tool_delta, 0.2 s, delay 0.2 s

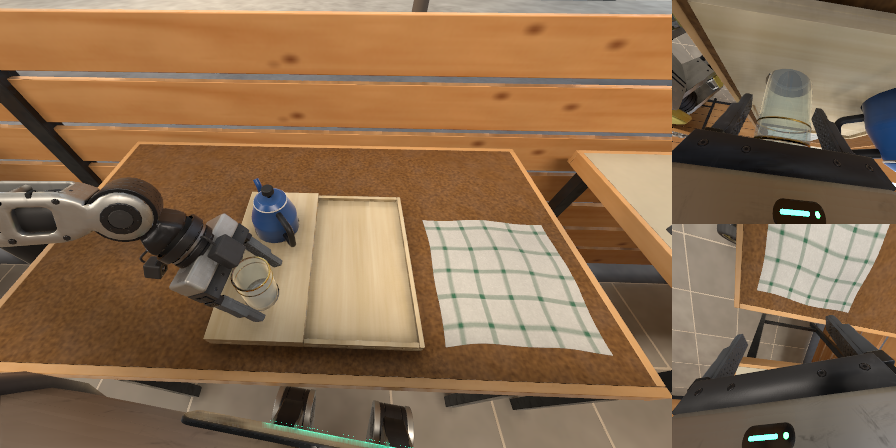R 472 271 151, -13 99 6, -39 -11 91, 110. L -114 388 180, 60 80 -9, 15 0 99, 84. Base. Head 9 52. Camera 450, 0 78 62, 100 0 0

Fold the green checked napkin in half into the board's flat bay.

R490543562506494538500 L500500500 B500500500
